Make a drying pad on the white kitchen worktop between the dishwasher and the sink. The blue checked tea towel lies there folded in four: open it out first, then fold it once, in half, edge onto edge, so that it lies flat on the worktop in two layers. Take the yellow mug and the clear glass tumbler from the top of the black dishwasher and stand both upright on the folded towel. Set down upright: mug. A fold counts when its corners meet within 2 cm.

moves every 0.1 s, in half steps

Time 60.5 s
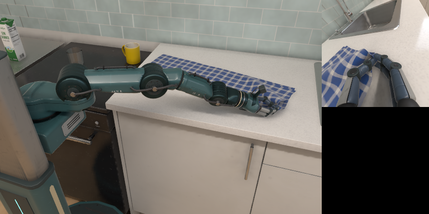C536 R594653462593536508497529404000t500494623i510503624m490502624e488612450

Rt500499497i500504498m500505498
Rt500485500i500517500m500518500
Rt500482500i500519500m500520500
Rm500517501
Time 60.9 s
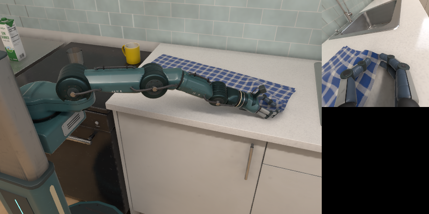C536 R594653462593536508497529404023t500481622i510518623m490518623e488612450

Rt500493500i500507500m500507500
Rt500499500
hold
hold
R480478499t500491500i500509500m500509500
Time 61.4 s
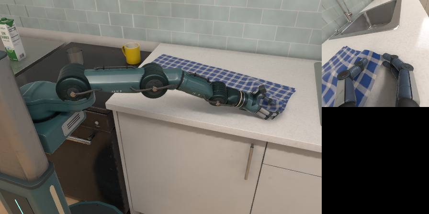C536 R594652463593536508497529404031t500477622i510522623m490522623e488612450

R460460502499500503500t500483500i500517500m500517500
R441454519494494511500t500476500i500524500m500524500
R433460543488490520500t500473500i500527500m500527500
R440474562485486527500t500474500i500526500m500526500
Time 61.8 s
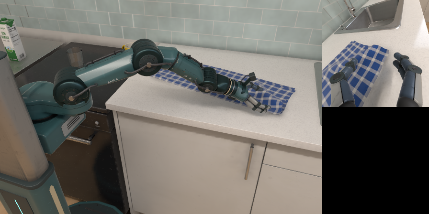C536 R582644468589545509499523403086t500449623i510550624m490550624e484592450

R453488567483486528500
R468496551487490522500t500492499
R479498534491492514500
R488496524494494511500
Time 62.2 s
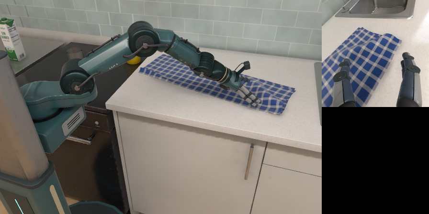C536 R577643477581557511503515401106t500437623i510563623m490563623e481582461

R486496520495496508500e484508553
R480496521495496508500e477512547
R478498515495496508500e479516536
R477498519494496511500e480514531
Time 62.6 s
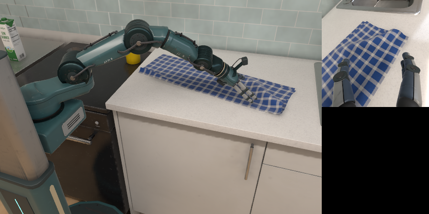C536 R573643483576563513507512401106t500437622i510563623m490563624e478584470

R468496538488492520500
R461494556482488526500
R458494563481486529500
R457500566481486529500
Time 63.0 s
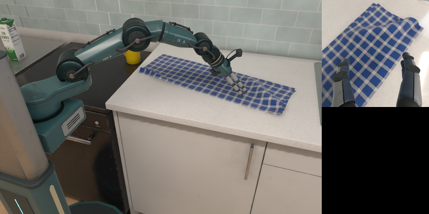C536 R565643495562578510514502401106t500437622i510563623m490563624e475585478

R458512563483486528500
R465530554486488525500
R478544532491492516500
R489548515
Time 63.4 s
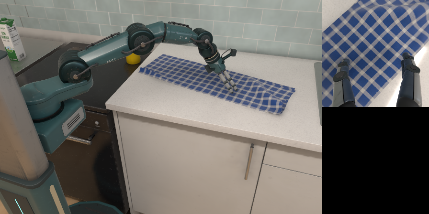C536 R559650505549587507521495402106t500437622i510563623m490563624e477591484

R493538505
R494522502500500500500
R497510499
hold
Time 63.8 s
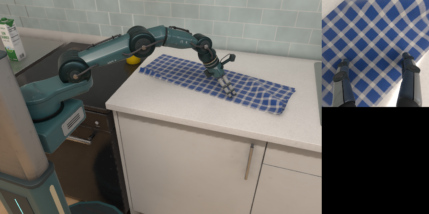C536 R559655505549587507521495402106t500436622i510563623m490563624e477594485

R497500499
hold
Rm500500499
R498500505499496498500
R503502520501488491500
R507502536501484487500
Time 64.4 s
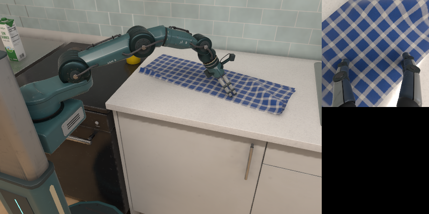C536 R560655507551586509525495403106t500436622i510563623m490562623e477594485

R508502542503486486500
R505502536501488487500
R502502521501494491500
Rm500500501
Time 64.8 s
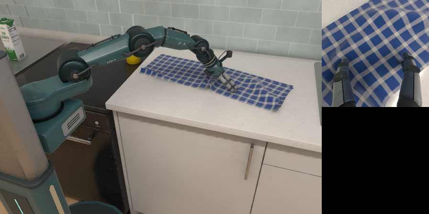C536 R561655514557581515532495405106t500436622i510563623m490563623e476595487

hold
hold
hold
R497504499499500503500
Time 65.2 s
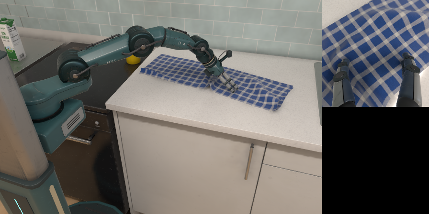C536 R561655514557581515532495405106t500436622i510563623m490563623e476595487

R497506499500500504500
Rm500499500
hold
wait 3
R507508502500492496500m500498500
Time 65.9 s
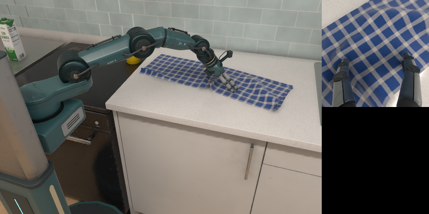C536 R561655514556582515532496405106t500436622i510563623m490563623e477596487

R517508504503486490500
R522510507505482485500
R523510508506482483500m500498501
R520508512505482485500t500502501m500497502
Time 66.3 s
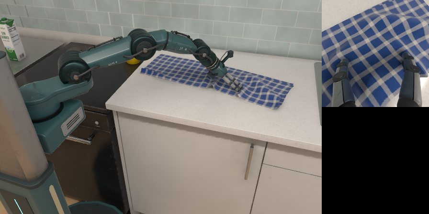C536 R565655516561575525543495410106t500435621i510563624m490564622e479597484

R516508513506484487500
R510508509
R503508503500498496500t500503501m500496502
Rm500495502
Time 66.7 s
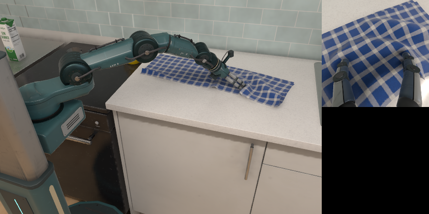C536 R568655518564571531548495413106t500435622i510563624m490564622e480598483

hold
R499508503t500503502m500495502
R501510515501498497500
R503510529503498492500
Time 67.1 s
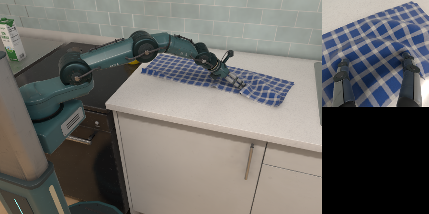C536 R568655519564570532549495413106t500436622i510563624m490564623e480598483

R504512539504498488500t500503501m500495502
R502512544504498488500
R501512542504498488500m500494503
R501512536504500488500t500501500
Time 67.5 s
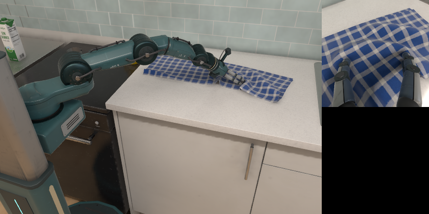C536 R569655527570562535549494413106t500439623i510563624m490563623e479602487

R500512522503500490500t500499500
R497512510
Rm500494502
hold
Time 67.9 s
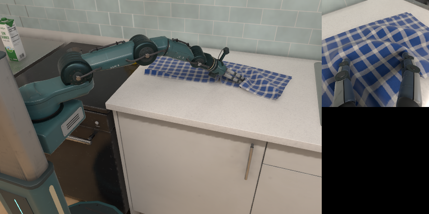C536 R570655530573558537549494413106t500437623i510563624m490562624e479603488

Rt500499499m500495501
R497512503
R502514512500500496500
R507516523502502489500t500499499
R510516526504504483500
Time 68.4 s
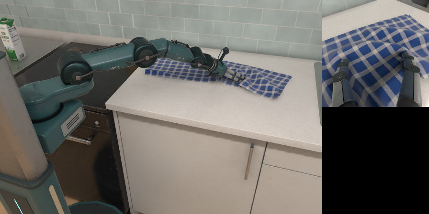C536 R571655532575555537548493412106t500436622i510563624m490562623e478607489

R509516524506504483500
R506516515t500501501
R500514504499500496500m500497501
hold
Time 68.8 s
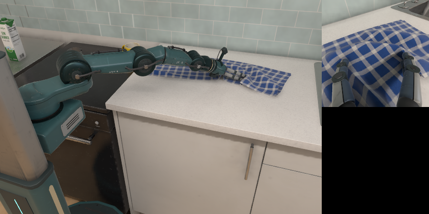C536 R573655535580547538546493411106t500435621i510563624m490562623e476615491

R497514499t500502501
hold
Rt500502501m500498501
hold
R497510499498500501500t500502501e502486499
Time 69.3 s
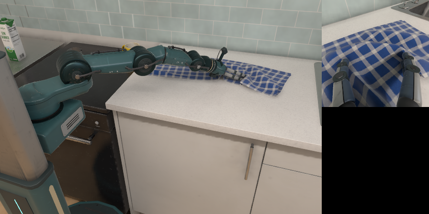C536 R573655535580546538546493411106t500436622i510563624m490562623e477615491

R492494497t500502501
R486478492t500502501
R483462489496500500500
R475446490492492501500t500499500m500501500
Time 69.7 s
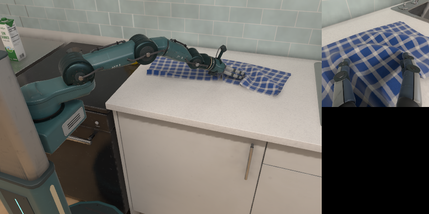C536 R571651535580547537546492412106t500438623i510563624m490560624e478601490

R467436491486480503500m500502499
R471452492481474505500m500502499
R480478497478470504500e508500459
R481494507476468505500e507526467
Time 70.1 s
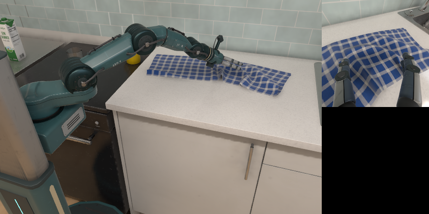C536 R566643534572555543560483422106t500436623i510563624m490562623e478592482

R480496510477468507500e507530480
R481494507477468507500
R483494506479468506500
R485494506481468501500
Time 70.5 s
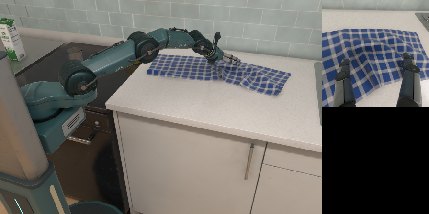C536 R562642536558566548577474442106t500436623i510563624m490562623e479597479

R483496506481468495500
R483496506481468490500
R481496507483468489500
R481496507482470488500
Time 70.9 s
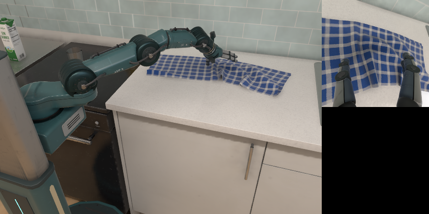C536 R559642538550569552587463466106t500436623i510563624m490562623e480600480

R481496507482470486500
R481496507480470486500
R481496507480472486500
R481496507477472485500
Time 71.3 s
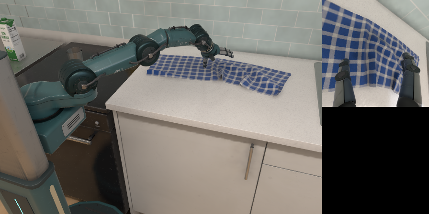C536 R555642540546572552587451492106t500436623i510563624m490562623e480600481

R481496507476474483500
R479496508477474485500
R481496507475476486500
R481496507473476485500
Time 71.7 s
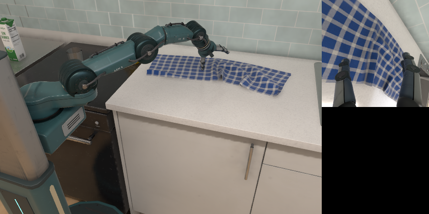C536 R552641541545576547580442518106t500436623i510563624m490562623e478599483

R479496508473476485500
R478496510473478487500
R480496510473478485500e488498520
R480496510471480485500e488502524
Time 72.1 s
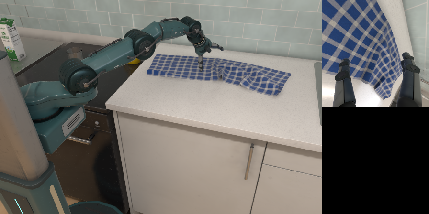C536 R548641543546580539568440543106t500436623i510563624m490562623e476597487

R479496508472480487500
R479494508473478487500
R481496507474474489500
R481496507477472490500
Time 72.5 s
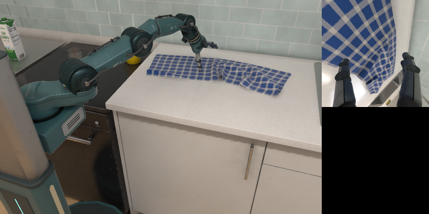C536 R545640545548582531553445565106t500436623i510563624m490562623e473596491

R480496510477470492500
R481496507479470491500
R481496507480468493500
R481496505481468495500
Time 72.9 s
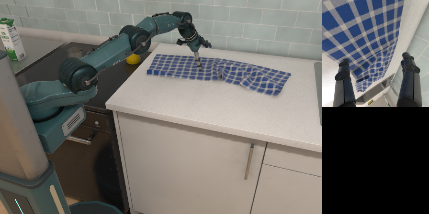C536 R541640547546584528533454583106t500436623i510563624m490562623e472595493

R479496508483468494500
R481496507483466494500
R481496507483466494500
R481496507484466493500
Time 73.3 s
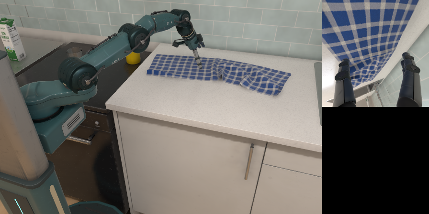C536 R538640549543586528509465593106t500436623i510563624m490562623e471594494

R481496507485466495500
R481496507485464495500
R479496508485464495500
R481496507487464494500e499504503
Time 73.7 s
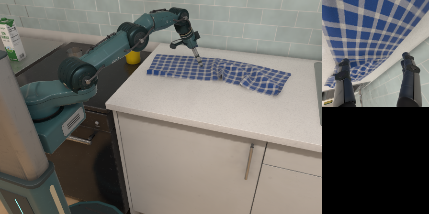C536 R534639551539587529483476596106t500436623i510563624m490562623e470593495

R481496507490464495500e500506500
R481498505490464495500
R481496505490464495500
R481496507492464495500
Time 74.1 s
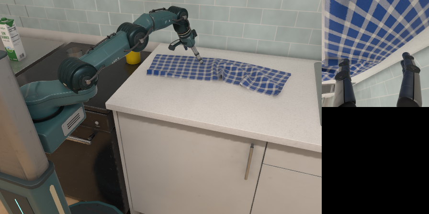C536 R531639553534589532457485589106t500436623i510563624m490562623e470593495

R481496507492464495500
R483496506492464497500
R481496507494462496500
R481498507494462496500
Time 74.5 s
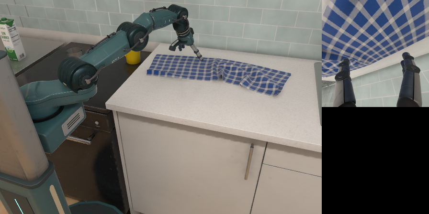C536 R527639555528589535434491574106t500436623i510563624m490562623e470593495

R481502505496464495500
R485528506496466495500
R487556505495470498500
R490568502496482501500e508542505
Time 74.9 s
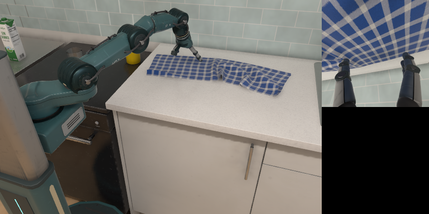C536 R524645556521590538417496556106t500436623i510563624m490562623e470596495

R496566500
R497550497
R495534498
R497518497
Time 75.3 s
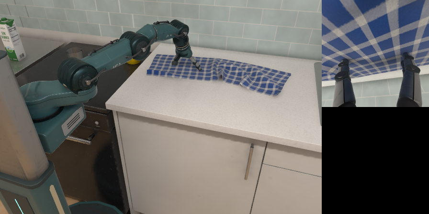C536 R524655557520590538416496553106t500435622i510563623m490562623e471602495

Rt500502500
hold
hold
R497514499t500503501
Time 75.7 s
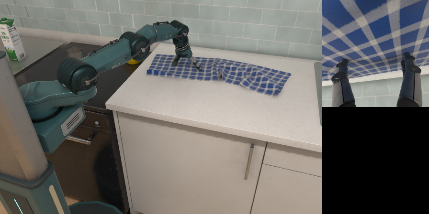C536 R524655556520590539416496553106t500434621i510565622m490562623e471602495

Rt500504502i500497501
R496514500497502503500i500496501
R485514495490506506500t500505502
R470514490482512513500i500496501
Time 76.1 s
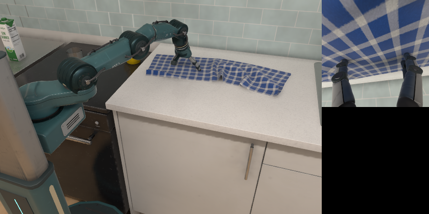C536 R522655556519592534417497556106t500434621i510564622m490562623e471602496

R454514487477516518500t500506503
R447514486475516518500i500496502
R449514485477514518500t500508504i500496502
R456514487482512515500
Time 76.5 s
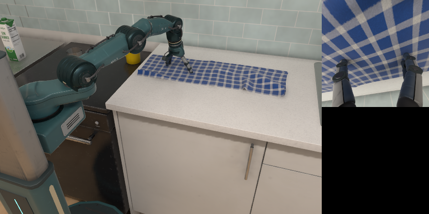C536 R513655553512598518424498564106t500433621i510564622m490562623e468598501

R470514490489508511500t500509504
R487514494494504507500t500510504
Rt500510504
Rt500510504i500495502
